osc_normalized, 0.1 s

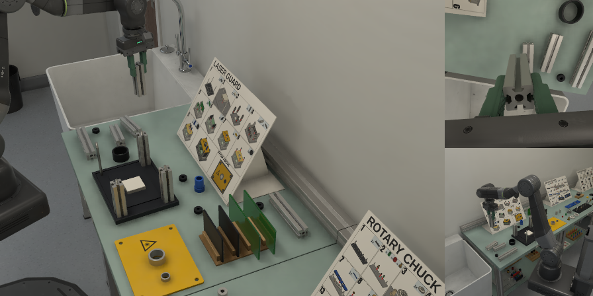R 574 -99 1125, 0 0 -100, -99 10 0, 30. Base. Camera -377 -1413 1923, 59 58 -57, 70 -72 -1

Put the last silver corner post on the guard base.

[-0.119, -0.047, 0.005, 0.001, -0.002, -0.031, 1.00, 0.000, 0.000, 0.000]
